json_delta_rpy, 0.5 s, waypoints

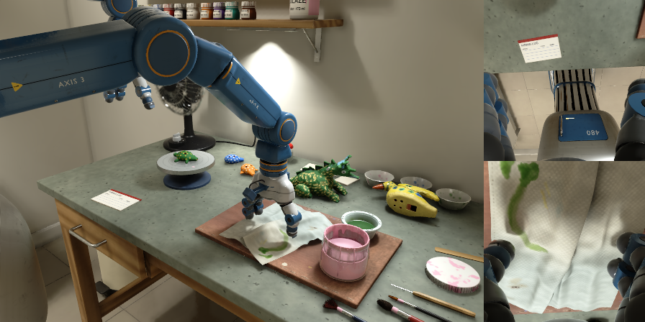R 592 -328 55, 0 1 -100, 13 99 1, 92, tips 0 -58 116, 15 57 117, -15 56 117. L 514 50 298, 0 0 -100, 0 -100 0, 115, tips 0 72 116, 15 -71 117, -15 -71 117. Camera -23 -741 491, 72 59 -37, 63 -78 -1

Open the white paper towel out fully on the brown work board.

{"right": {"position": {"x": -6.8, "y": -2.1, "z": -1.2}, "rotation": {"roll": 0.0, "pitch": 0.0, "yaw": 1.2}, "grip": 0.66, "thumb": {"thumb_x": 0.0, "thumb_y": 8.1, "thumb_z": 0.0}, "index": {"index_x": 0.0, "index_y": -8.9, "index_z": -0.1}, "middle": {"middle_x": 0.0, "middle_y": -8.8, "middle_z": 0.0}}}
